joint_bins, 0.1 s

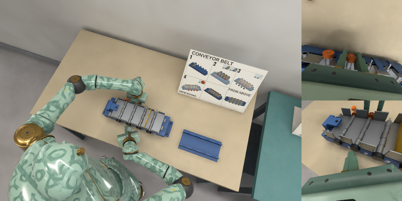R joints 68 27 -103 122 28 -62 -99, 375 55 51, 45 62 -65, 81 -58 0, 0. L joints 82 21 -89 74 110 -99 -76, 538 113 54, -2 -1 -100, 33 -94 0, 28. Torso joints 351. Base. Camera 232 -245 1219, 29 24 -93, 64 -77 0

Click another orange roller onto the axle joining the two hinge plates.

128 128 128 128 128 128 128 0 128 128 128 128 128 128 128 43 128 128 128 128
